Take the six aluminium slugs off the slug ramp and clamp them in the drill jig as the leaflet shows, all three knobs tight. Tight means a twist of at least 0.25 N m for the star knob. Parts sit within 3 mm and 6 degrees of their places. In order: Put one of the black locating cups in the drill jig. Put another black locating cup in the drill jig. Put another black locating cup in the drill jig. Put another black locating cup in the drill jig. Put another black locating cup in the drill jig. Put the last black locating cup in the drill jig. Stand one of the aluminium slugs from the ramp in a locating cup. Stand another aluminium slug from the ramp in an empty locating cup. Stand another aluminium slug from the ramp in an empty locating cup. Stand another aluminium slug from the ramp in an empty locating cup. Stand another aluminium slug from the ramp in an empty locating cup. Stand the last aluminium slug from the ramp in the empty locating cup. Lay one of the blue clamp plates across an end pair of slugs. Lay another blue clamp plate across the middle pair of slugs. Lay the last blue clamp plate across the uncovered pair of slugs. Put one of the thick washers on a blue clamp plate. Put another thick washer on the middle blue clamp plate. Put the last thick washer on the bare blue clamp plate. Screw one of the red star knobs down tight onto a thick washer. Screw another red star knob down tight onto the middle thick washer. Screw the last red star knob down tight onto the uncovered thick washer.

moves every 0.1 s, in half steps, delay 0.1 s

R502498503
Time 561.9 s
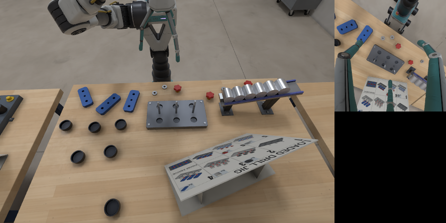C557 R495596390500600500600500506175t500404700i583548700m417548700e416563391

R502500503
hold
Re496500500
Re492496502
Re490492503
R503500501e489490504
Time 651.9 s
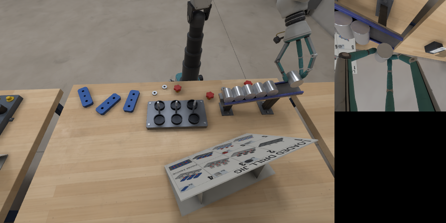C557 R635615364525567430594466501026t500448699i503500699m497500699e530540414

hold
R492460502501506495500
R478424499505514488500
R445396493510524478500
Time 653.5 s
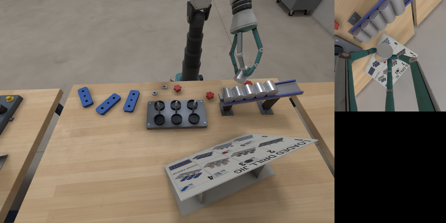C557 R566603354520574435514433427026t500448699i503500699m497500699e464544417

R347532483523570448500
R346534481521570449500
R346538481521570449500
R347538483519570450500
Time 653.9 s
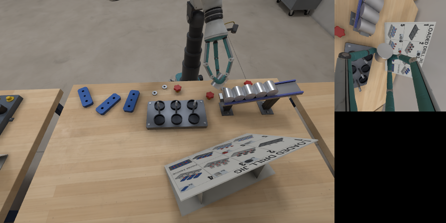C557 R541609351517576438467445423026t500448699i503500699m496500699e446552426

R347540483519570450500
R346544481517568453500e412522583
R342552478518566455500e421516583
R344554477514564457500
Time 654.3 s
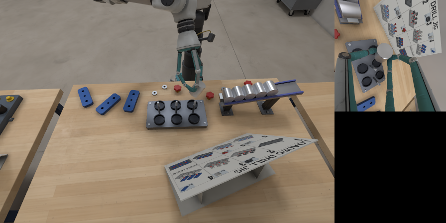C557 R517617347515579440429466438026t500448699i503500699m496500699e431556439

R347558480515562459500
R354566483513558462500
R363580487510554466500
R383590489509544472500
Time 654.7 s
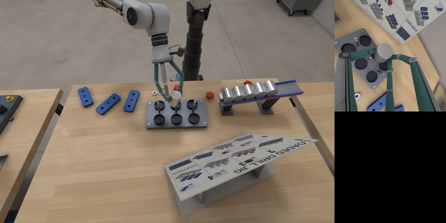C557 R493628344513581442408488463026t500448699i503500699m496500699e423558449

R410592492506536478500
R441586495505524485500
R465578499504516491500
R483566503501508495500
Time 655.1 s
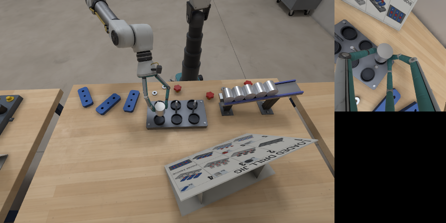C557 R481642342511582443402499478026t500448699i503500699m496500699e421561453

R493554504
R499534505
R500516504
hold
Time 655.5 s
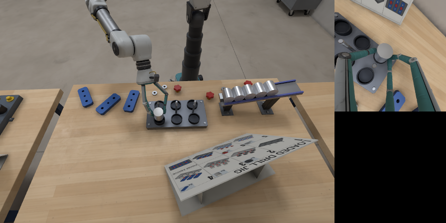C557 R480650342512581443402500480026t500448699i503500699m496500699e421563452

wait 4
R504494502
hold
hold
R505502501503500501500
R505508501505500501500
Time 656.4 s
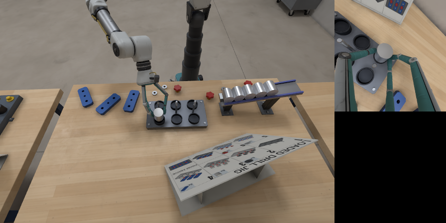C557 R480650342511582443402500480026t500448699i503500699m496500699e421563452

R506512499507500500500
R503510498
R503506494
R502504492498500501500
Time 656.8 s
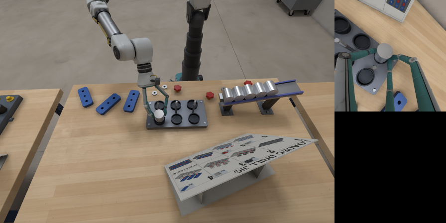C557 R480653341511583446402500480026t500448699i503500699m496500699e423564450

R502506496491500501500
R502510503485500497500
R500514512479502496500
R499518514476500495500
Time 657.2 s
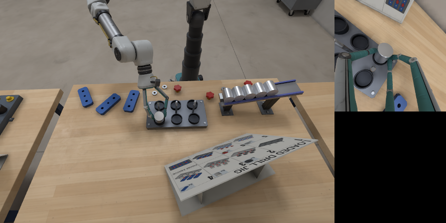C557 R480654341512580441402499480026t500448699i503500699m496500699e422565451

R500516516477500497500
R502514515482500497500
hold
R501504506495500499500
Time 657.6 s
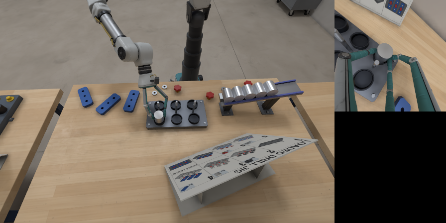C557 R480656342513573433402499480026t500448699i503500699m496500699e420565454

hold
R504500502
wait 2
Rt500488500i494498497m505499498
Rt500481499i502503500m498503501
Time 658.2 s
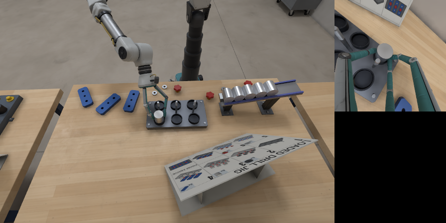C557 R480656342513572432402499480027t500447699i503500699m496500699e420565455

R504500502t500481499i502503500
Rt500491500
Rt500502501
Rt500506502
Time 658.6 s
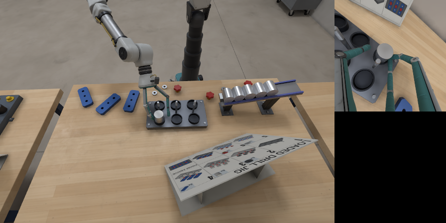C557 R480657342513573432402500480043t500430699i506503700m494503700e420565455

Rt500505501
hold
Rt500501500
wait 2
R498492504
R495482503
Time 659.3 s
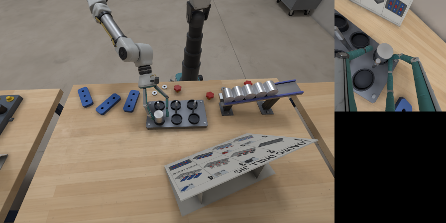C557 R480657342513573432402500480039t500435700i506503700m494503700e420565455

R493458504
R496432505
R501398506499494505500
R511374507497488511500
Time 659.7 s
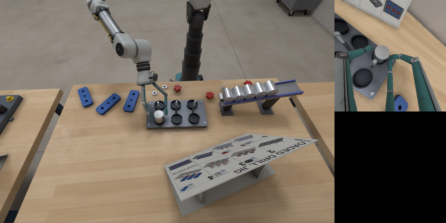C557 R479648342513573432402499480039t500435700i506503700m494503700e418563457

R542360508494474522500
R576366511493464532500e503474489
R612390514492452542500e518482464
R637418518489444548500e532488444
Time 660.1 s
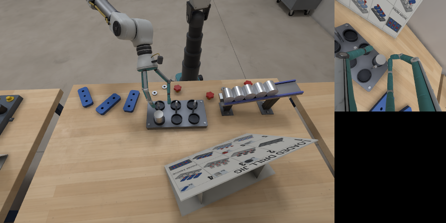C557 R488628343514572432408485464039t500435700i506503700m494503700e418559457

R646446521487440554500e543492431
R651462526486436556500
R652476527484434560500
R653482529482430561500
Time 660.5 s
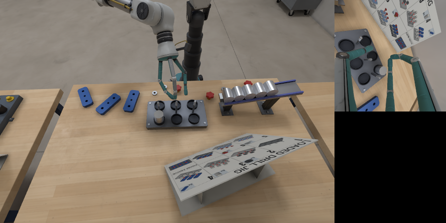C557 R510621347516571432433457439039t500435700i506503700m494503700e426558445

R655482528482428564500
R656480525482428564500
R656478525482428564500
R653480525480428565500e601476419
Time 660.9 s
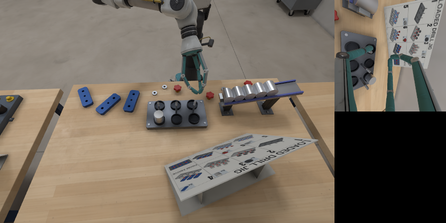C557 R535618351519570431479435427039t500435700i506503700m494503700e439557432

R649480527478428566500e604470424
R648480528478428566500
R649476527478430566500
R653472525478430566500
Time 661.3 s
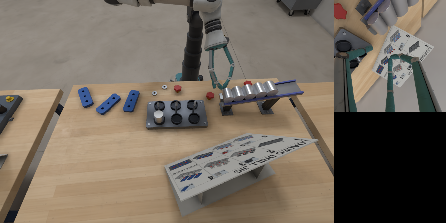C557 R558616354521569431531428438039t500435700i506503700m494503700e456552420

R656474525479432563500
R657478524478434561500
R660482525479438559500
R664484523479440556500
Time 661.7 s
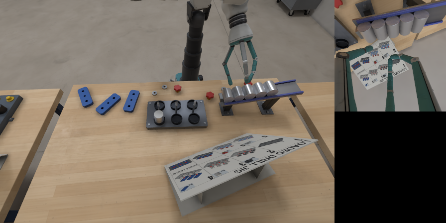C557 R583612358523568430572440465039t500435700i506503700m494503700e479545412

R663486526482446552500
R659490523481452548500
R644498521484460537500
R622506515488470528500
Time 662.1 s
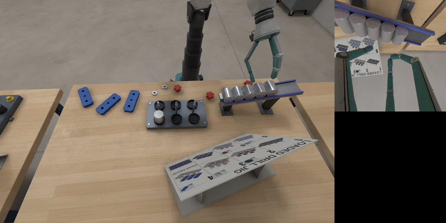C557 R608611362524567430591460493039t500435700i506503700m494503700e504539410

R585522511493482516500
R552534509
R525530507
R510518506
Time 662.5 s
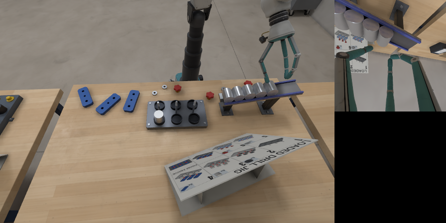C557 R619615363525567430594466501039t500435700i506503700m494503700e514541410

hold
hold
hold
hold
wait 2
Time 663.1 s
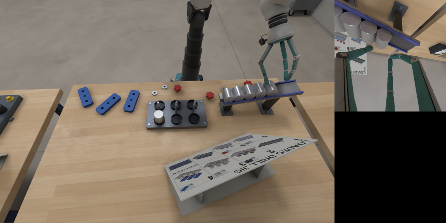C557 R619616363525567430594466501039t500435700i506503700m494503700e515542410

R499500503
hold
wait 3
R505512504
R509526504
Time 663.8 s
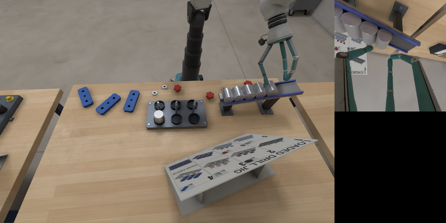C557 R619617363525567430594466501039t500435700i506503700m494503700e515542410

R512536505
R513534502
R513528502
R514522504
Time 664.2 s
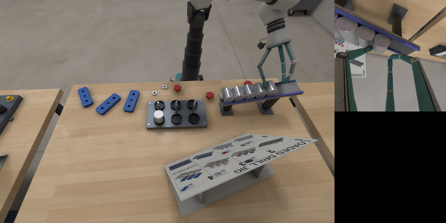C557 R620622363525567430594466501039t500435700i506503700m494503700e517545410

R517518506
R524518505
R530520504
R532516503t500499500
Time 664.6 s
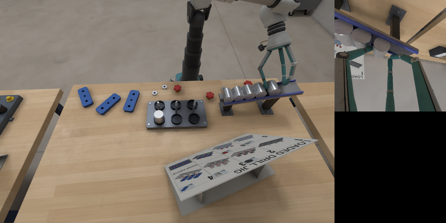C557 R623625363525567430594466501040t500435700i506503700m494503700e521547411

R524508502
Rt500501500
R506500503t500502500
Rt500504500
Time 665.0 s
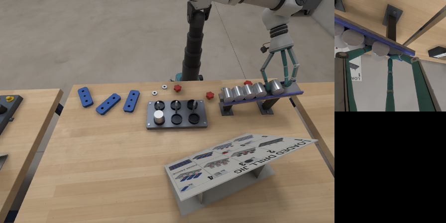C557 R626626363525567430594466501040t500434699i506503700m494503700e523548411

Rt500505500
hold
Rt500503501
Rt500500501
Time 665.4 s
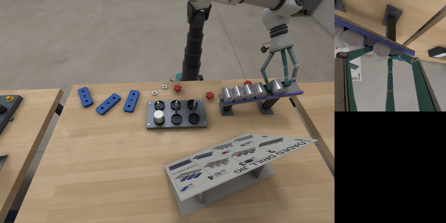C557 R626626363525567430594466501038t500437700i506503700m494503700e523548411

Rt500498501
Rt500496500
Rt500498499i497499500m503499500
Rt500502499i496498498m505498498
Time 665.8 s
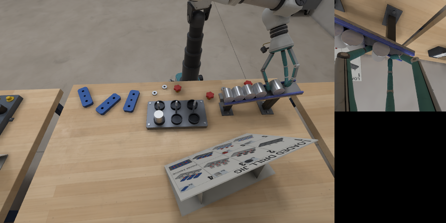C557 R626626363525567430594466501040t500433700i506503700m495503700e523548411

R500498504t500512500i485492493m515492493
Rt500523500i474486486m526485486
R503498505t500529498i466483480m534483480
hold
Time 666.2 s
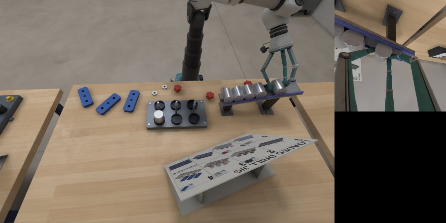C557 R626627364525567430594466501030t500445700i504498698m497497698e523548411

Rt500528496i462482479m538482479
R502498503i461482479m539482479
hold
R500494504
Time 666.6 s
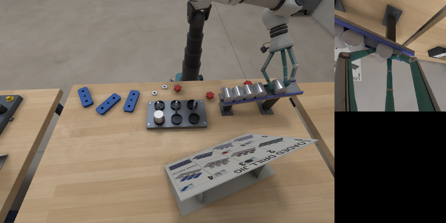C557 R626626364525567430594466501027t500447699i504499699m497499700e523548411

R499486503
R497474502m539481477
R494460501
R489450502
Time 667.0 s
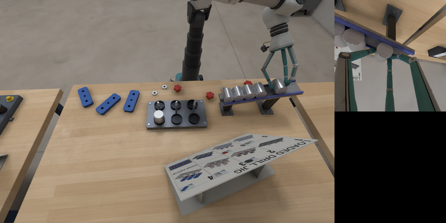C557 R626625364525567430594466501027t500447699i504499700m498499700e523547411

R489446502
R492456502
R495472503
hold
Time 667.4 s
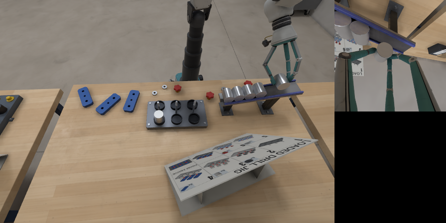C557 R624618363525567430594466501027t500447699i504499700m498499700e520543411

hold
hold
R474474499503508494500
R446456494507518484500
R403454489513530471500
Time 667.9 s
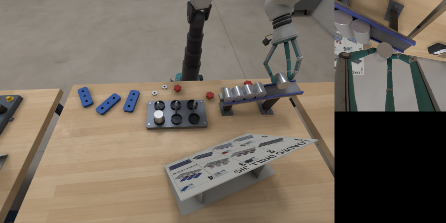C557 R622616363525567430593464499027t500447699i504499700m498499700e516541411

R371470485517540462500
R352486480522550455500
R344496477524558449500
R346502478526564446500
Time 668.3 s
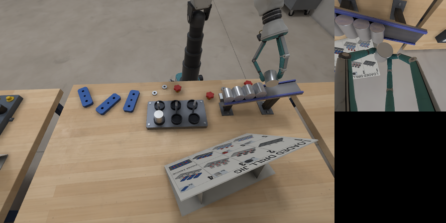C557 R603611360524569431582448476027t500447699i504499700m498499700e495542410

R350506481527568443500
R352508480526570441500
R352508480526572441500
R351504473525576439500
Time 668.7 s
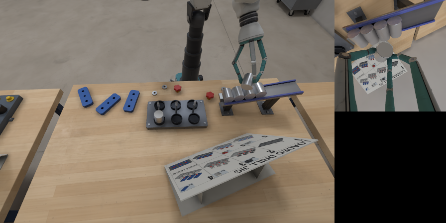C557 R579613356521572434548433443027t500447699i504499700m498499700e473548413

R351502471527578438500
R353500470525578439500
R357502472525578439500
R358506478524580442500
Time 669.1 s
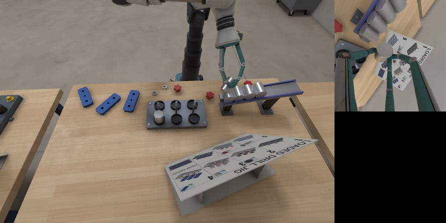C557 R555614351519575436497436423027t500447699i504499700m498499700e454554421

R357508484524580442500
R353510486522580443500
R350510485521580444500
R350516481518578448500
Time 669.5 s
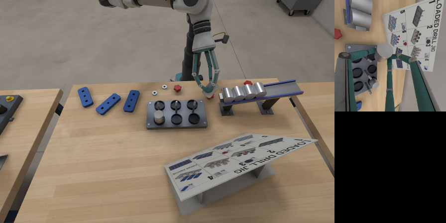C557 R532616347516578439446455429027t500447699i504499700m498499700e439558432

R353530477519576450500
R364560477517572453500
R382590480514566457500
R416614491513558462500
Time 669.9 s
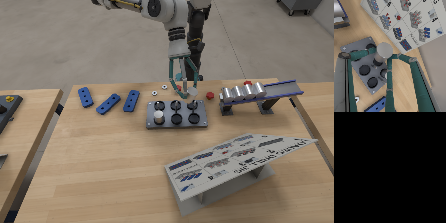C557 R509623343513580442413481454027t500447699i504499700m498499700e429561441

R450622497510548469500e488530519
R479612503507534480500e503526501
R497596506504522486500
R504574507
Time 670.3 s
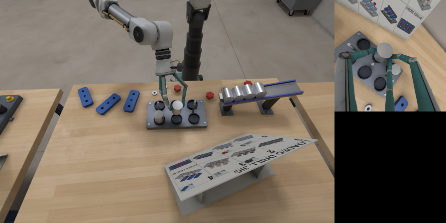C557 R500642342511582443403498477027t500447699i504499700m498499700e428565443

R504556507
R503534505
hold
hold
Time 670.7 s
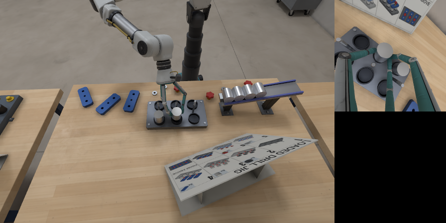C557 R500651342511582443402500481027t500447699i504499700m498499700e429568442

hold
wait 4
R504494502
hold
hold
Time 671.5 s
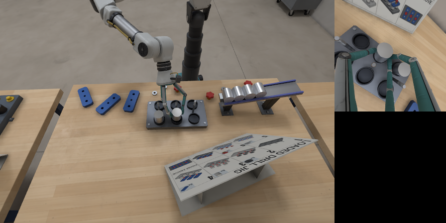C557 R500651342511582443402500481027t500447699i504499700m498499700e429568442

R504498502
R504502502501500502500
R505506501
R504506500
R505502497
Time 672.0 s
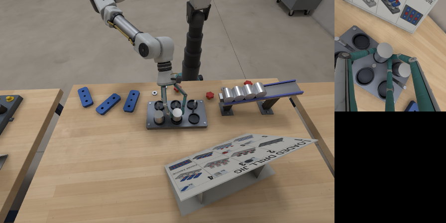C557 R501652342511582444402500481027t500447699i504499700m498499700e430568441

R503500494
R502504496492500498500
R502510503485500497500
R501518513479500496500
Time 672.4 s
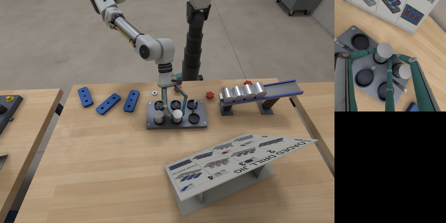C557 R501653341511581443402500481027t500447699i504499700m498499700e430569441

R503516517476500495500
R503514517479500496500
R504510514482500497500
hold
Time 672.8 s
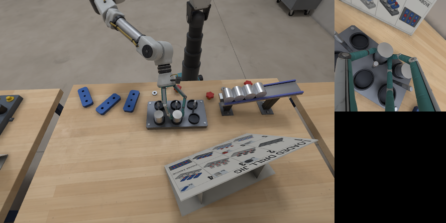C557 R501656342513574434402499481027t500448699i504499700m498499700e428571445

hold
hold
hold
hold
